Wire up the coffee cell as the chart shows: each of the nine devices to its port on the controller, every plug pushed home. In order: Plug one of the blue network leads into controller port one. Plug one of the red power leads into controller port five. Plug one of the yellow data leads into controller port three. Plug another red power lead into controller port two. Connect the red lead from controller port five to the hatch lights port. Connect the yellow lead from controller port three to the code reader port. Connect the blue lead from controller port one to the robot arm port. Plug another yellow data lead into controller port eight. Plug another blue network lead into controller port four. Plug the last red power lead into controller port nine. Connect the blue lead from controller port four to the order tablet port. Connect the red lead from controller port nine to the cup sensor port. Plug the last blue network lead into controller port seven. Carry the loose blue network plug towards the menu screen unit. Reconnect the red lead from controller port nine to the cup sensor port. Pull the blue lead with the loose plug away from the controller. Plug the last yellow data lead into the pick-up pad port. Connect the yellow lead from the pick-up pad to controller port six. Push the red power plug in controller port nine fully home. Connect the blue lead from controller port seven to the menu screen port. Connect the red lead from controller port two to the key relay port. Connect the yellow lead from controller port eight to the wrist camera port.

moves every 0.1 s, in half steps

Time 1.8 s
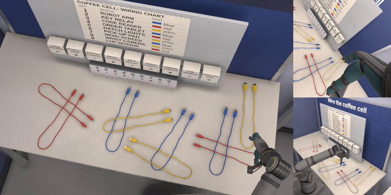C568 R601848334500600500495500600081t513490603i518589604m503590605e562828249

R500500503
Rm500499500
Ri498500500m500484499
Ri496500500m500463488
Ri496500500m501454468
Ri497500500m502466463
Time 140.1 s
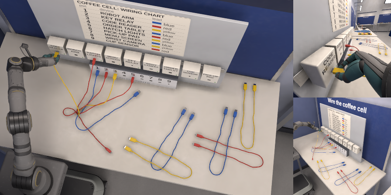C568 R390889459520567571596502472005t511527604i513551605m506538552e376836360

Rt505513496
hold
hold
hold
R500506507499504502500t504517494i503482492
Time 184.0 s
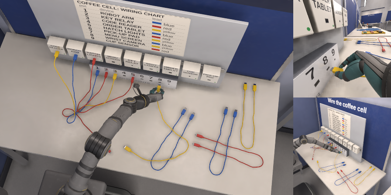C568 R513923429516564575598500479004t513528604i513553605m505538552e450851340

R498496506495502496500
R498494509495502494500
R499496512
R501496511497500498500
R503498512498500499500
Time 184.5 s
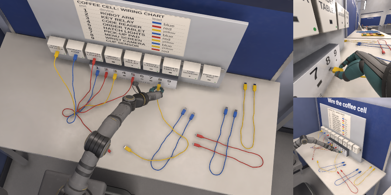C568 R513922431519566573598496478004t513528604i513553605m505538552e450852341

R503500512500502503500
R503500512503506510500
R501500511503506512500
hold
hold
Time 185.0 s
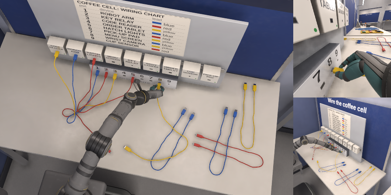C568 R513922433517566573597502475004t513529604i513553605m505538552e451854342

hold
hold
hold
R498502506500502497500t502516494i503483494
R496504505499504494500t502517494
R497504508499504494500
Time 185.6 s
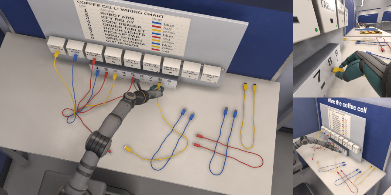C568 R513922433520566573597500474004t512529604i513553605m505538552e450854342

R498504509i503482493
R500502513
R500502513
R500502513500500500500
hold
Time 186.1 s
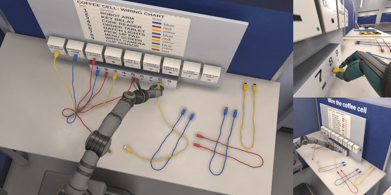C568 R513923433521566572596499473004t511529604i513553605m505538552e450855343

R500502510
Rt505516494
hold
hold
R500502513500498503500t506522491i504477490
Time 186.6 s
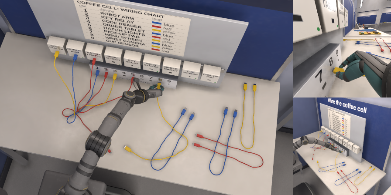C568 R513923433521566572596499473004t511529604i513553605m505538552e450856343

R501502516501498506500t507523490i505476489
R502504517502500507500t506524490
R502504517502500507500i504475489
R502504514
hold
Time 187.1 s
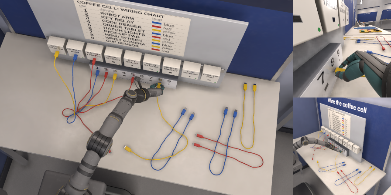C568 R513923435519566573596503472003t512529604i513552605m505538552e451857343

hold
hold
R500504510500494500500t507526488i505473487
R500504510500492497500t507528487i505472486
R500504513
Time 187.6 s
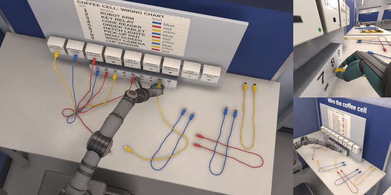C568 R514922435518566573597502475003t512530604i513552605m505538552e451857343

R501504516t507528486
hold
R501504516i505471485
R500504510500498500500
hold
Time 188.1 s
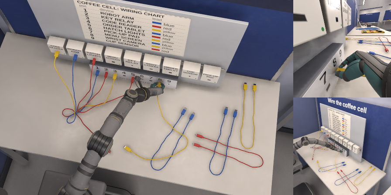C568 R514923436517566573597502476003t513530604i514553605m505538552e451857343

hold
Rt506526488i505473487
R499502504t505523490i504475489
Rt505521491i504478490
R500504503t505520492i504479491
Rt504519493i504480492
